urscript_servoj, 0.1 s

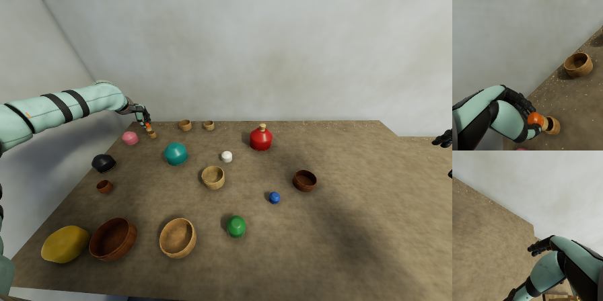R joints 120 104 -89 124 -128 95 -140, 478 -354 200, 0 1 -100, 93 -38 0, 81, tips 13 -10 103, 18 89 104, 3 89 105. L joints 94 82 -90 71 101 -53 45, 654 486 75, 2 1 -100, -97 -25 -3, 17, tips 13 -24 104, 20 -54 105, 5 -53 105. Torso joints 175. Base. Head 12 32. Camera 194 19 434, 69 18 -70, 20 -98 -4
servoj([2.1021, 1.8180, -1.5530, 2.1621, -2.2355, 1.6533, -2.4411]) # right
rq_move(0) # right
set_thumb([0.013, -0.010, 0.103]) # right
set_index([0.018, 0.089, 0.104]) # right
set_middle([0.003, 0.089, 0.105]) # right
servoj([1.6459, 1.4373, -1.5638, 1.2450, 1.7551, -0.9283, 0.7857]) # left
rq_move(202) # left
set_thumb([0.013, -0.024, 0.104]) # left
set_index([0.020, -0.054, 0.105]) # left
set_middle([0.005, -0.053, 0.105]) # left
set_torso([0.175])
set_base([0.000, 0.000, 0.0000])
set_head([0.2105, 0.5629])

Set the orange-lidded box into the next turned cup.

servoj([2.1003, 1.8180, -1.5543, 2.1629, -2.2357, 1.6511, -2.4393]) # right
servoj([1.6552, 1.4272, -1.6176, 1.2432, 1.7367, -0.8738, 0.7917]) # left
rq_move(249) # left
set_thumb([0.014, -0.031, 0.103]) # left
set_index([0.019, -0.050, 0.104]) # left
set_middle([0.005, -0.049, 0.104]) # left
set_base([0.000, 0.000, -0.0001])
set_head([0.2120, 0.5639])
